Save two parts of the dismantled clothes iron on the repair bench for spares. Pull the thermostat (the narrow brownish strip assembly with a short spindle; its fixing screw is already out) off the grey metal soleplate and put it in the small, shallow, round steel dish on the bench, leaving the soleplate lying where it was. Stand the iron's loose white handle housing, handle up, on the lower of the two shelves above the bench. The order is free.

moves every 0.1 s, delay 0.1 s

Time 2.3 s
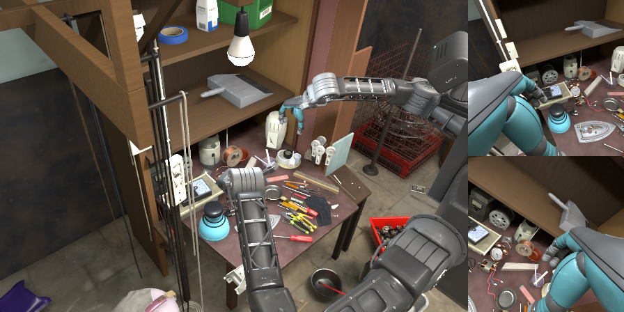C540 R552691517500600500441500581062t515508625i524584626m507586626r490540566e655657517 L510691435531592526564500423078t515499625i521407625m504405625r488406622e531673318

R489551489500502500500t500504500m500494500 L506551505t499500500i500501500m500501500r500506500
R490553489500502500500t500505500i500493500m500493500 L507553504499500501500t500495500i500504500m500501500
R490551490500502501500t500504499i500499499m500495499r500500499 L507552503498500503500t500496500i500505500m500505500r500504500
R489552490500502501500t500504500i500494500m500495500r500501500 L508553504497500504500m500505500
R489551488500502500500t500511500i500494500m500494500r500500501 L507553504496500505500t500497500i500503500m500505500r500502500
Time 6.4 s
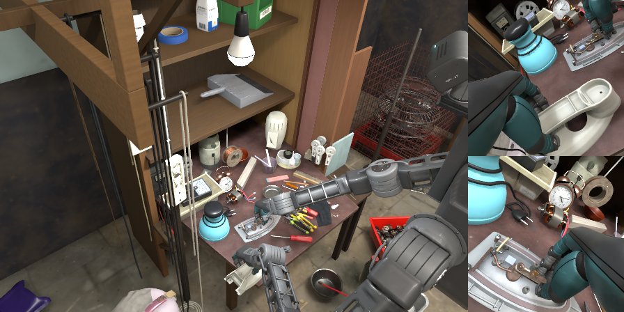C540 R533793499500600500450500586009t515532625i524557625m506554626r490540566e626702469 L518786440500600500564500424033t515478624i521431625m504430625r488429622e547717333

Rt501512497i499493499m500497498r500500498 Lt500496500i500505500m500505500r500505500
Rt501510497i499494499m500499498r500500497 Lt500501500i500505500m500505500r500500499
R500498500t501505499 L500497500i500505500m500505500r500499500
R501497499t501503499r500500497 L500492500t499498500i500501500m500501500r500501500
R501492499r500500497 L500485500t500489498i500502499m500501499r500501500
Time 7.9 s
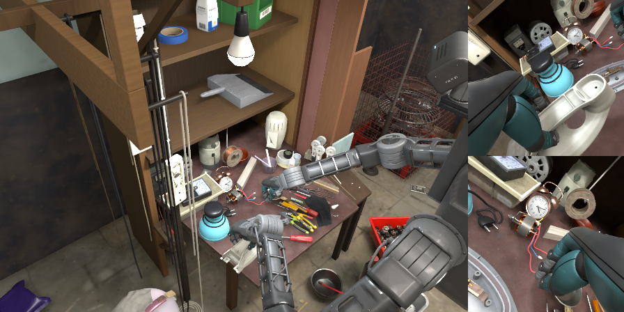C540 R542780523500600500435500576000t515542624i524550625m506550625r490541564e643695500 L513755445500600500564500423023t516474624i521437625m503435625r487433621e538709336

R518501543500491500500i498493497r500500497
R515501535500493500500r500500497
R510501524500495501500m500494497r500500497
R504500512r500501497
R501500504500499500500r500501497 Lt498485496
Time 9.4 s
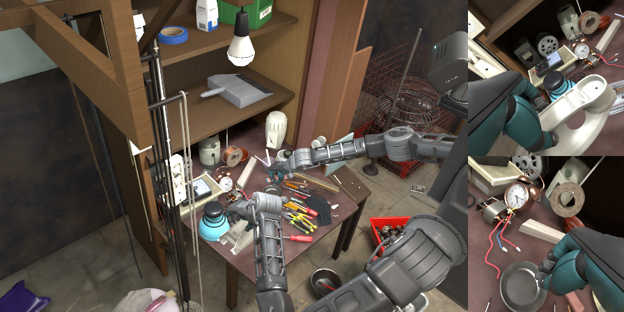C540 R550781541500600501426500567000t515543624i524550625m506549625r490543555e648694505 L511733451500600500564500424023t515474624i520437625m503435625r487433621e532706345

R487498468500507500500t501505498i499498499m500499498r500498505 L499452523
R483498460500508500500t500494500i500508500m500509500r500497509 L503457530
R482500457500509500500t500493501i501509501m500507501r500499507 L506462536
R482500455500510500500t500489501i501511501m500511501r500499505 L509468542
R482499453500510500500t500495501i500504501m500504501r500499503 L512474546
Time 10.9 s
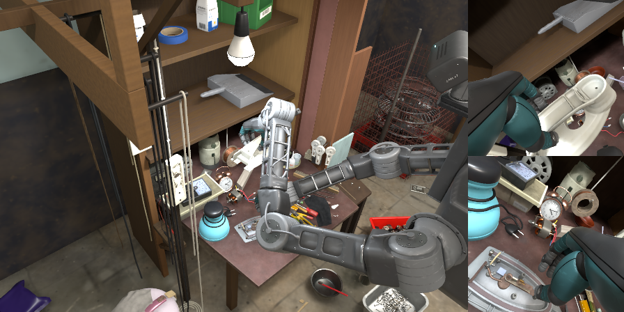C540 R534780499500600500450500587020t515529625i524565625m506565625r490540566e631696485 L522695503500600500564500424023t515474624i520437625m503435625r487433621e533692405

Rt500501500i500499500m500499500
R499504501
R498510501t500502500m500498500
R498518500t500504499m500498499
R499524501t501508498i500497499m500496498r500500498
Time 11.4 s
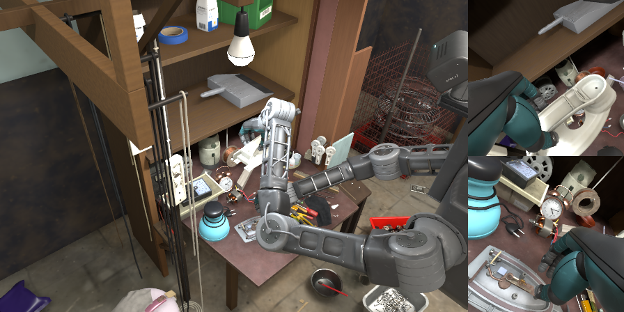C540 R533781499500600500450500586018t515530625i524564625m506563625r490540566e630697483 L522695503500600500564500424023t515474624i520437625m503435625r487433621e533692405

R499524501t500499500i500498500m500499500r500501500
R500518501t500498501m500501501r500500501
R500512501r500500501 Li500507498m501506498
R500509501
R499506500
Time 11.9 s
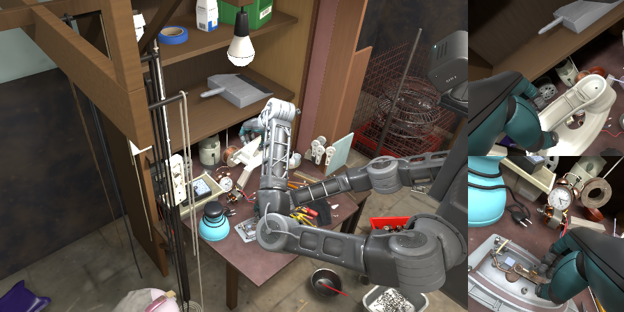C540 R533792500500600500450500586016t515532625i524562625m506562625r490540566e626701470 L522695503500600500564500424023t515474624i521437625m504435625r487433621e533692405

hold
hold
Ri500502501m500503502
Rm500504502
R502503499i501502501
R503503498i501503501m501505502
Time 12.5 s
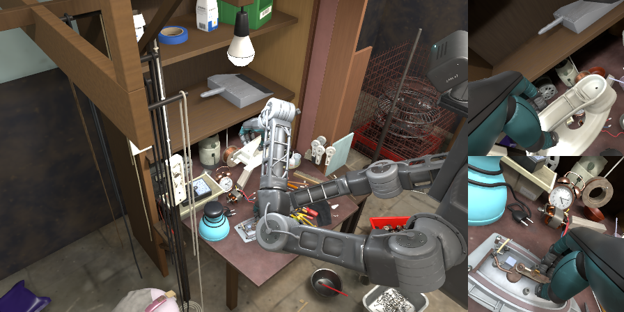C540 R533793499500600501450500586014t515532625i523561625m506560624r490540566e625701467 L522695503500600500564500424023t515474624i521437625m504435625r487432621e533692405

R503504498
R503504499m501505502
R503505499t500506500i500495500m500499502
Rm500498502
Rt500506500i500494500m500497502
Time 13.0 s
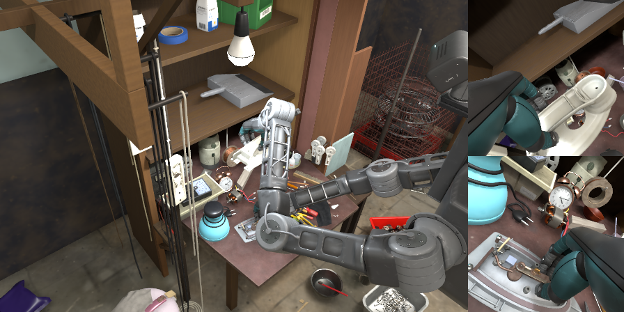C540 R533793499500600501450499586010t515534625i524560626m506559624r490540566e626702469 L522695503500600500564500424023t515474624i521437625m504435625r487432621e533692405

Rt500501499i500493499m500503501 L501500500
Rt500505498i500498499m500501500
Rt501512496i499496498m500499499r500500499
Rt502518495i498495498m500495499r500500497
Rt502519494i498492497m499494498
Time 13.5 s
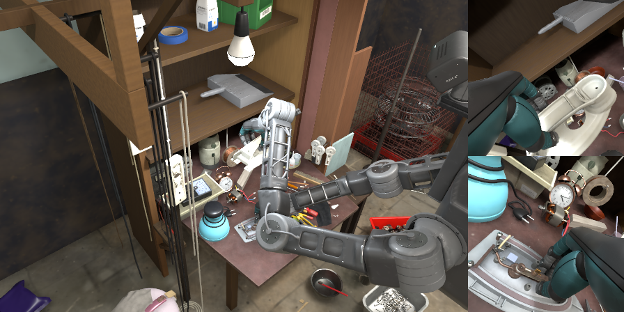C540 R533794499500600501450500586006t515536624i524557626m506557624r490540566e626702469 L522695503500600500564500424023t515474624i521437625m504435625r487432621e533692405

Rr500500497
R501500500t502516494i498490496r500500497
R501498500
R500494501m500494497r500500497
R500488500
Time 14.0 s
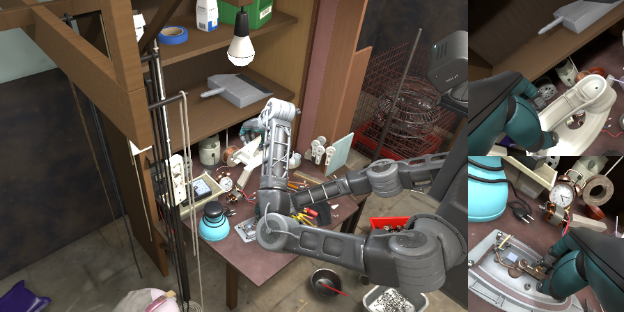C540 R534794499500600500450500587005t515537624i524558626m506557625r490540561e626702470 L522695503500600500564500424023t515474624i521437625m504435625r487432621e533692405

R500482500r500501497
R501475504500499500500e512493531
R504472509499498500500
R509479523499495500500t502515495r500501498
R514489536500492500500
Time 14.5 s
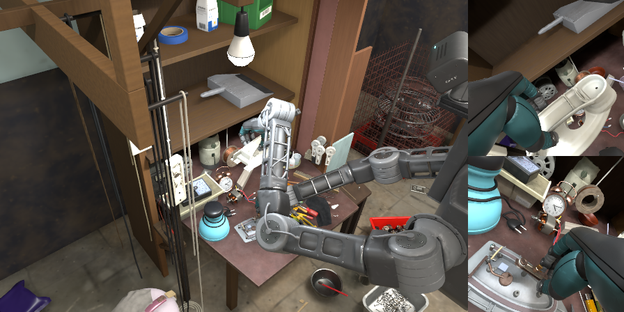C540 R535782501500600500448500585005t515538624i524558626m506557625r490541557e633697488 L522695503500600500564500424023t515474624i521437625m504435625r487432621e533692405

R518497545500491500500
R520500547499490500500
R519501547499490500500
R518501546500490500500
R517501546500491500500
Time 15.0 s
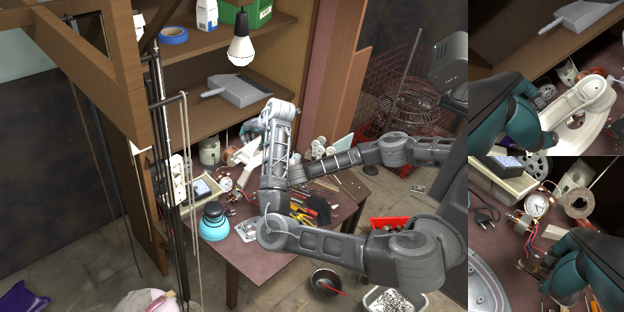C540 R543781523500600500435500576005t515537624i524558626m506556625r490542556e643695500 L522695503500600500564500424023t515474624i521437625m504435625r487432621e533692405

R515501544500491500500
R511500533500494501500t502512496i498491497m500495497r500501500
R507500519500496501500t502514495i498490496m500494496
R503500507
Rt502510497i499492497m500496498
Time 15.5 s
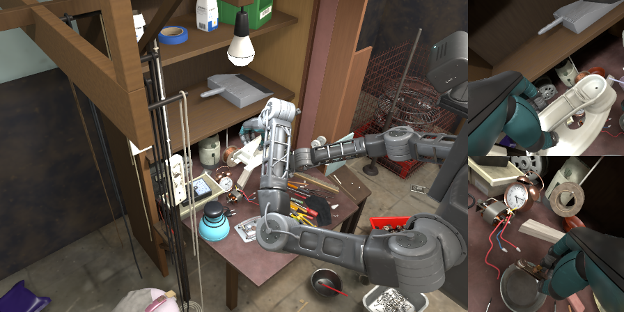C540 R550781542500600500425500566005t515537624i524558626m506557624r490543556e649694505 L522695503500600500564500424023t515474624i521437625m504435625r487432621e533692405

hold
hold
R500505500503500503500m499495498
R500510499506501507500
R501516498509501510500t502511497
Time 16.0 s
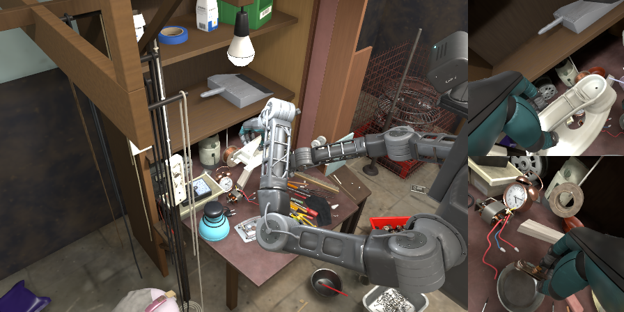C540 R550782543497600503425496566005t515537624i524557626m506557624r490543556e650696505 L522695503500600500564500424023t515474624i521437625m504435625r487432621e533692405

R501519497510500511500 Lt500484496i500506499
R500521497507500508500i498492497
R500520499504500504500
R499515500e492505490
R499510501e492500493
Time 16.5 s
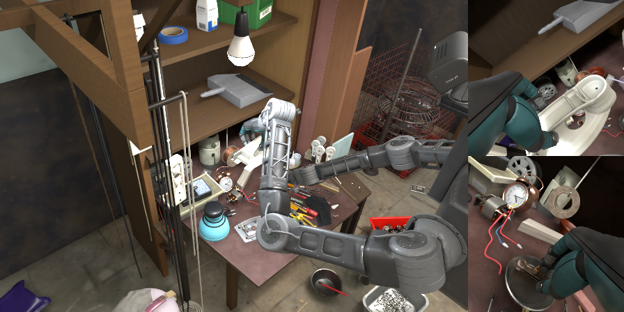C540 R550791542484598514427478565005t515536625i524557625m506556624r490543556e652703502 L522695503500600500564500424023t515474624i521437625m504435625r487432621e533692405

hold
Rt502509497i499494498m500496498
Rt501503499i500498499m500499499
Rt500499500i500501500m500501500
Rt500496500i500503500m500503500
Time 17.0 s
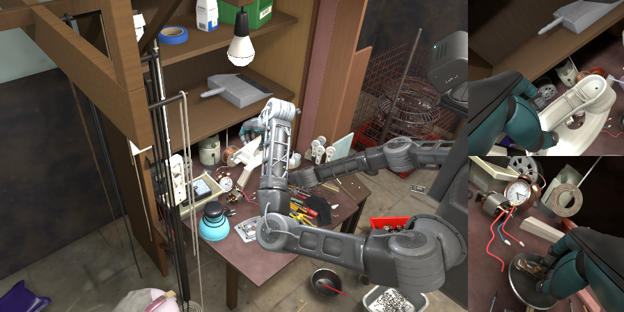C540 R550793542483598515427478565006t515537624i525559626m506557624r490543556e650702500 L522695503500600500564500424023t515474624i521437625m504435625r487432621e533692405

Rt500494500i499504500m500505500
Rt500491500i499505499m500507500r500498504
Rt500491501i499503500m500505501r500497506
Rt500490501i500501500m500501501r500497507
R502502499r500499506
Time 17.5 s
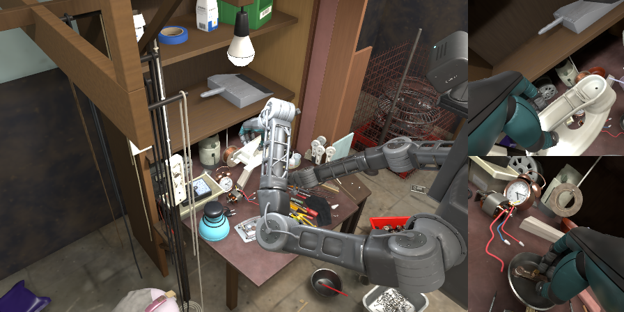C540 R549793543483597515427478565015t515534623i524564625m506564625r490541559e650703500 L522695503500600500564500424023t515474624i521437625m504435625r487432621e533692405

R502497499t500491502m500499500
R502490499499500499500t499492502
R500478501496500495500r500500501
R498468501492500491500t500502500m500501500
R503461496490500489500t500504499
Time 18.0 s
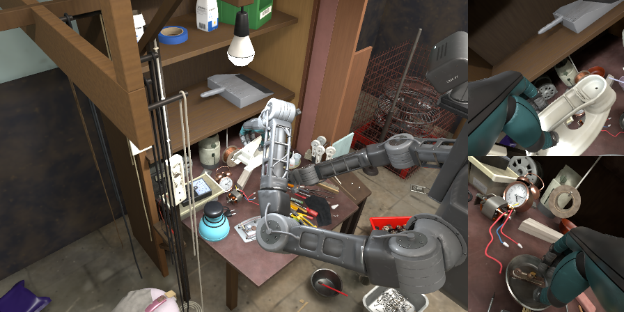C540 R550789542486598512427482566024t515524625i524564625m506563625r490540565e651699504 L522696503500600500564500424023t515474624i521437625m504435625r487432621e533692405

R512462486490500489500i500502500m500502500
R525469476493500493500
R534477468t500499500i500502500m500502500
R539481465
R538482465t500498500i500502500m500502500
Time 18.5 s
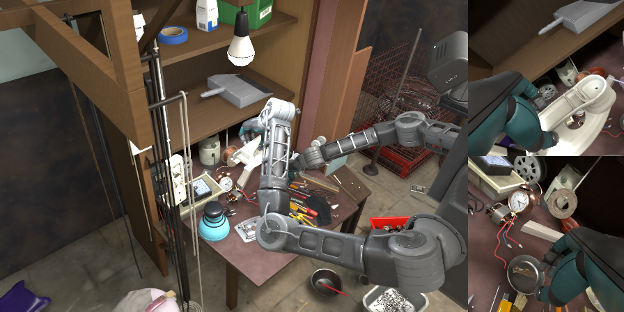C540 R559771533500600500426500567022t515528624i524566625m506566625r490540566e661684516 L522695503500600500564500424023t515474624i521437625m504435625r487432621e533692405

R537482466
R537482466t500498500i500502500m500502500
R538483465
R539484465t500498500i500502500m500502500
R537484466
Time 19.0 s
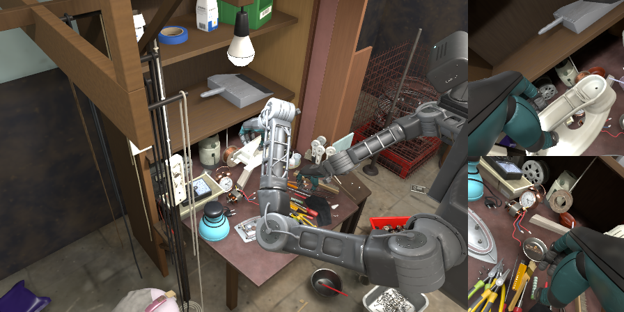C540 R580762515499600500426500567027t515526624i524568625m506568625r490540566e680679523 L522695503500600500564500424023t515474624i521437625m504435625r487432621e533692405

R533484469
R525487476i500501500m500501500
R516491484
R507496492
hold
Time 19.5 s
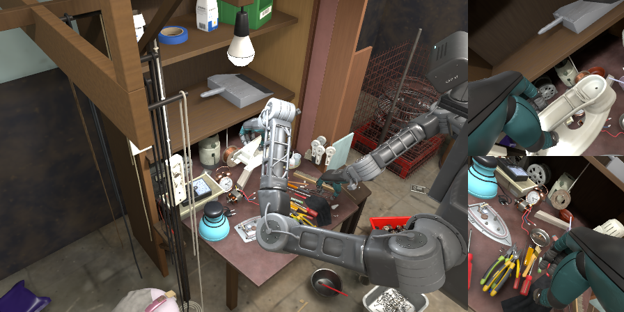C540 R595754500500600500426500567031t515524624i524570626m506570625r490540566e691677524 L522695503500600500564500424023t515474624i521437625m504435625r487432621e533692405

R500500500
hold
B501500500
B507500500
B519500500
B532500500
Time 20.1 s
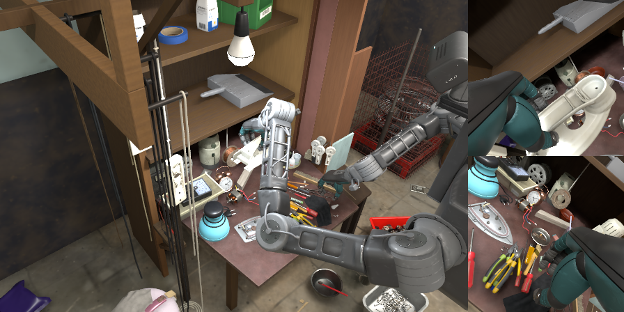C540 R595755500500600499426501567031t515524624i524570626m506570625r490540566e689677527 L521696504500600500564500424023t515474624i521437625m504435625r487432621e531692407

B544500500
B554500500
B560499500
B563499500
B563500500
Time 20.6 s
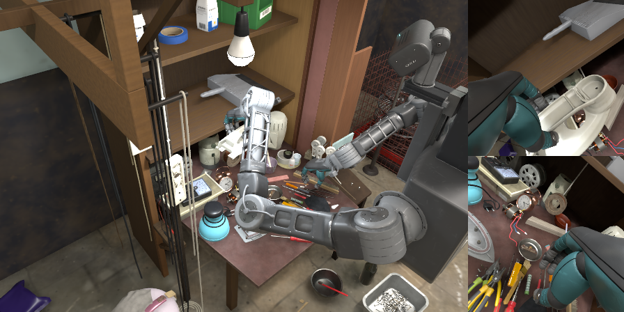C540 R580754519500600499426500567031t515524624i524570626m506570625r490540566e676677543 L506696522500600500564500424023t515474624i521437625m504435625r487432621e517692424

B559500500
B552500500
B542500500
B531500500
B518500500
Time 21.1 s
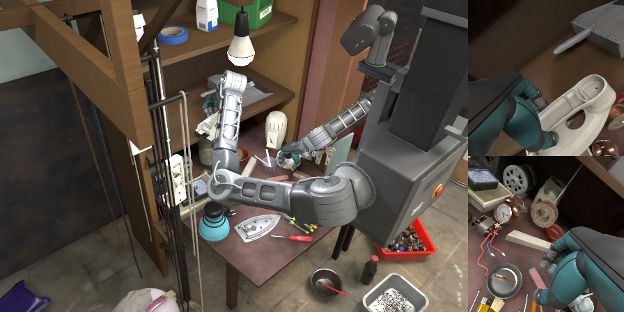C540 R560754543500600500426500567031t515524624i524570626m506570625r490540566e656677566 L486695546500600500564500424023t515474624i521437625m504435625r487432621e498692447

hold
hold
hold
hold
R498499502
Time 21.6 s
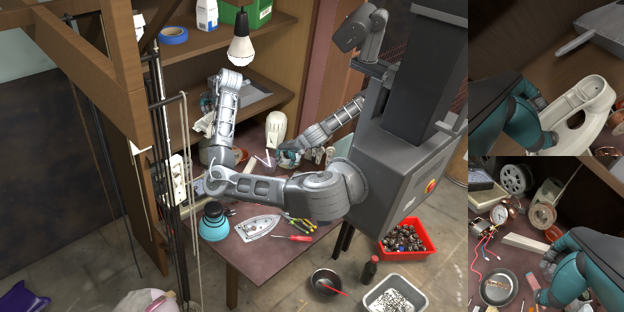C540 R558755545500600499426501567031t515524624i524570626m506570625r490540566e654677570 L484696548500600500564500423023t515474624i521437625m504435625r487432621e495692450

hold
hold
hold
hold
hold
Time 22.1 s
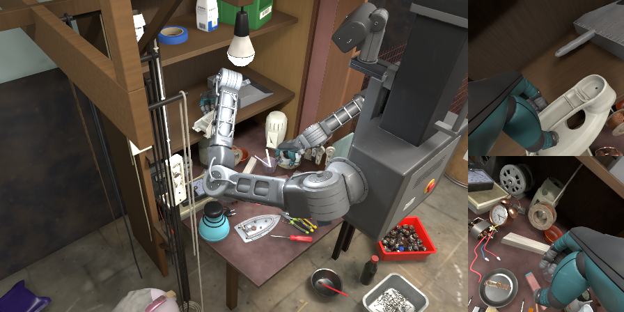C540 R558754545500600499426500567031t515524624i524570626m506570625r490540566e653677570 L484696548500600500564500424023t515474624i521437625m504435625r487432621e495692450

L494500507
L487501515t501485496i500507498m500506498
L477503527
L470504536
L469507536
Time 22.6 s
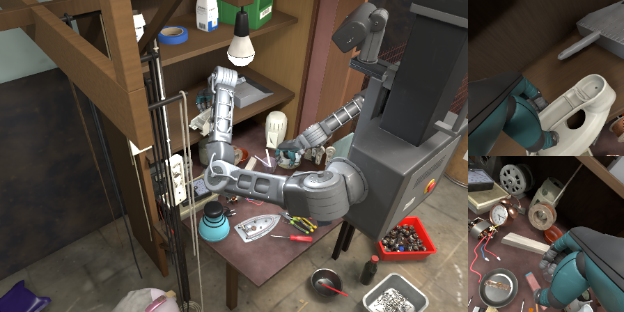C540 R558754545500600499426500567031t515524624i524570626m506570625r490540566e653677570 L477697557501600500564499423023t516474624i521437625m504435625r487433621e498687458

L473511531
L483517520
L493519509
L498516503
L500510501
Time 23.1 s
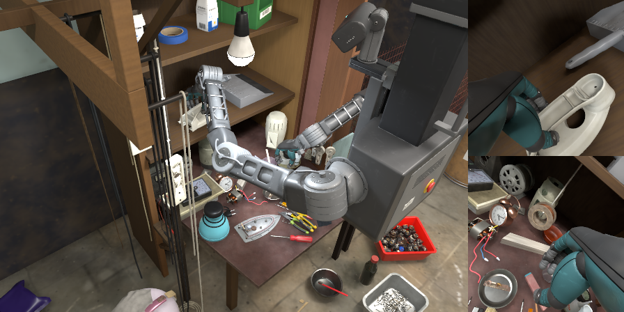C540 R557754545500600499426500567031t515524624i524570626m506570625r490540566e653677570 L467703568501600500564499424023t516474624i521437625m504435625r487433621e502682465

hold
L500501500t499485496
hold
hold
Lt499489497i500506498m500504498
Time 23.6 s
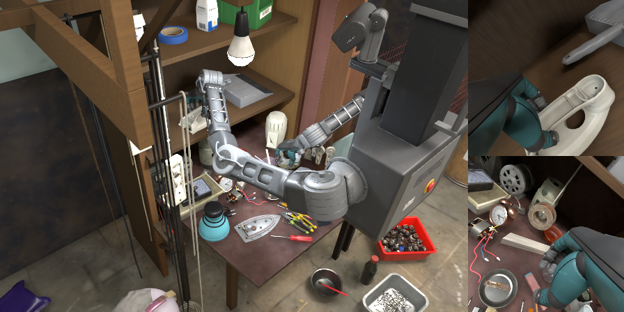C540 R557754545500600499426500567031t515524624i524570626m506570625r490540566e653677570 L467706568500600500564500423022t516474624i521437625m504436625r488433621e502684464

Lt500496499i500502499m500501499r500501500
Lt500501500i500499500m500499500r500499500
Lt500503500i500496500m500497500r500496500
Lt500505500i500495500m500495500r500494500
Lt499514500i500482500m500484500r500487500
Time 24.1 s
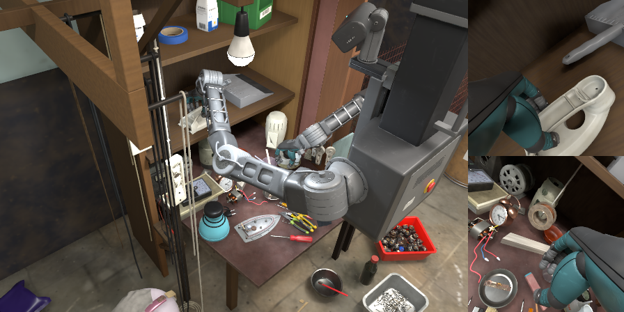C540 R558754545500600499426500567031t515524624i524570626m506570625r490540566e653677570 L467706568500600500564500424027t516476624i521435625m504434625r487432621e502684464

Lt499512500m500487500r500490500
Lt499506500i500490500
hold
Li500501500
L500499500t500501500i499500500m500499500r500499500
L501494500501500501500t500501500
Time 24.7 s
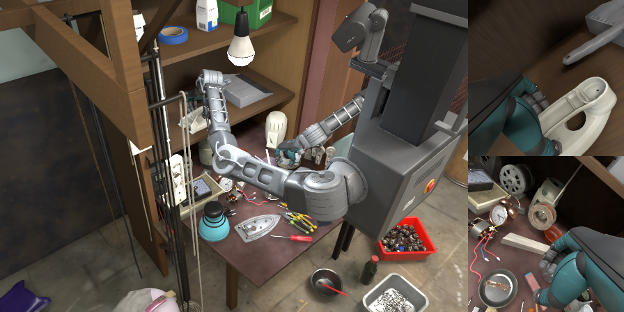C540 R557754545500600499426500567031t515524624i524570626m506570625r490540566e653677570 L467706568500600500564500424053t515487624i521419625m504419625r487420621e502684464

L502487499503500503500t500502500i500498500m500498500r500498500
L504481496505499505500t500501500
L509479491506499505500
L522484484505497504500
L532490478503495503500t500502500i500499500m500499500r500498500e492516481
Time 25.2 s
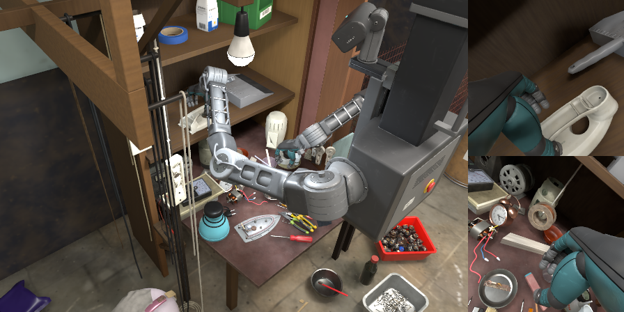C540 R557754545500600499426500567031t515524624i524570626m506570625r490540566e653677570 L469698567494600507565509424056t515489624i521418625m504418625r487418621e500686461

L541495479502494502500
L544496482501494500500t500503500i500498500m500498500r500497500
L544496486500493500500
L540497489499493500500i500498500m500498500
L531498493499495499500
